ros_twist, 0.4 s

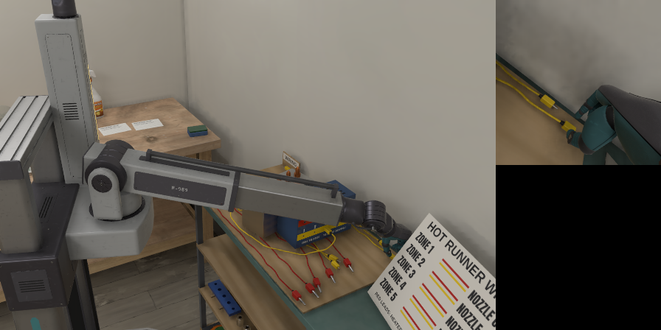R 901 -92 893, 10 4 -99, 93 35 11, 9, tips 15 27 122, 15 67 123, 6 36 87, -8 32 78, -18 32 71. Base. Camera 249 -1257 1884, 13 87 -48, 99 -14 1

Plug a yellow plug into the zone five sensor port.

twist: {linear: {x: 0.001, y: -0.002, z: -0.034}, angular: {x: 0.00, y: 0.00, z: 0.00}}
gripper: {position: 0.010}
thumb: {thumb_x: 0.000, thumb_y: 0.000, thumb_z: 0.000}
index: {index_x: 0.000, index_y: 0.000, index_z: 0.000}
middle: {middle_x: 0.000, middle_y: 0.000, middle_z: 0.000}
ring: {ring_x: 0.000, ring_y: 0.000, ring_z: 0.000}
little: {little_x: 0.000, little_y: 0.000, little_z: 0.000}
cmd_vel: {linear: {x: 0.000, y: 0.000}, angular: {z: 0.000}}
